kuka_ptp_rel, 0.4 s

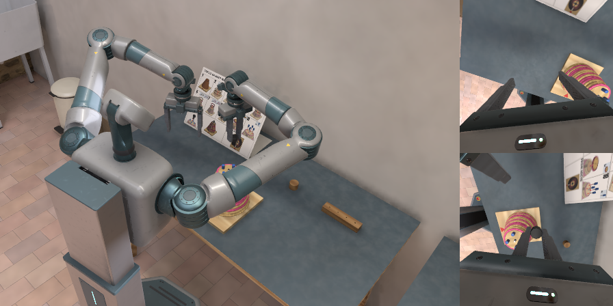R joints 101 28 -82 108 -77 99 -165, 544 -91 277, 2 0 -100, 92 -40 1, 30. L joints 119 32 -107 121 -69 77 104, 484 114 248, 0 0 -100, 36 -93 0, 120. Torso joints 679. Base. Camera -625 -791 1410, 64 39 -67, 55 -83 4

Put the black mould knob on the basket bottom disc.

R: PTP_REL {A1 -2.00, A2 5.14, A3 0.40, A4 13.72, A5 0.24, A6 -2.28, A7 1.96}
R: GRIP(20.0)
L: PTP_REL {A1 -0.02, A2 0.01, A3 0.01, A4 -0.15, A5 0.06, A6 0.06, A7 -0.16}
